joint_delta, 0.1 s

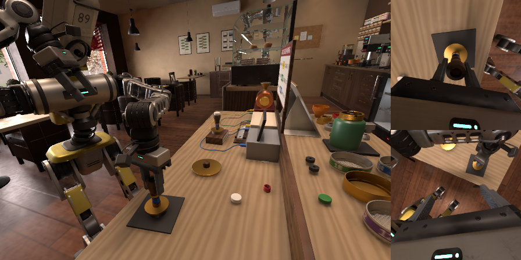R joints 99 33 -52 121 -76 102 38, 331 -56 344, 25 35 -90, 82 -57 0, 110. L joints 81 -2 -77 50 -105 94 -32, 539 -21 90, 0 -1 -100, -99 -13 0, 38. Torso joints 330. Base. Camera 899 -241 406, -62 70 -36, 77 64 -6

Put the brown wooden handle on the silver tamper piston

R500500500499500500499500 L507499478498515488223490 B500500500
